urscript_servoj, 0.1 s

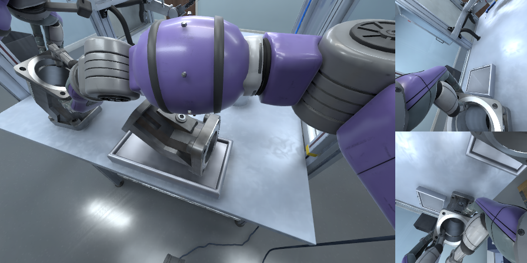R joints 125 -15 -93 90 -128 31 58, 375 406 171, 23 96 18, -10 21 -97, 96, tips 15 -12 123, 21 105 124, 5 104 126, -13 103 122. L joints 107 82 -54 119 48 -115 54, 426 482 176, -17 34 -92, -72 -68 -12, 14, tips 15 -32 124, 17 -62 126, 4 -60 124, -13 -56 121. Torso joints 376. Camera 178 26 350, 60 21 -77, 33 -94 0
servoj([2.1802, -0.2578, -1.6249, 1.5768, -2.2372, 0.5412, 1.0157]) # right
rq_move(0) # right
set_thumb([0.015, -0.012, 0.123]) # right
set_index([0.021, 0.105, 0.124]) # right
set_middle([0.005, 0.104, 0.126]) # right
set_ring([-0.013, 0.103, 0.122]) # right
servoj([1.8758, 1.4273, -0.9342, 2.0830, 0.8314, -2.0090, 0.9400]) # left
rq_move(217) # left
set_thumb([0.015, -0.032, 0.124]) # left
set_index([0.017, -0.062, 0.126]) # left
set_middle([0.004, -0.060, 0.124]) # left
set_ring([-0.013, -0.056, 0.121]) # left
set_torso([0.376])

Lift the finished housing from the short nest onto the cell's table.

servoj([2.1815, -0.2519, -1.6213, 1.5860, -2.2189, 0.5423, 1.0118]) # right
set_index([0.020, 0.103, 0.125]) # right
set_middle([0.005, 0.106, 0.125]) # right
set_ring([-0.013, 0.091, 0.124]) # right
servoj([1.8797, 1.4302, -0.9295, 2.0944, 0.8292, -2.0255, 0.9435]) # left
rq_move(255) # left
set_thumb([0.019, -0.067, 0.107]) # left
set_index([0.020, -0.038, 0.116]) # left
set_middle([0.005, -0.051, 0.120]) # left
set_ring([-0.012, -0.052, 0.120]) # left
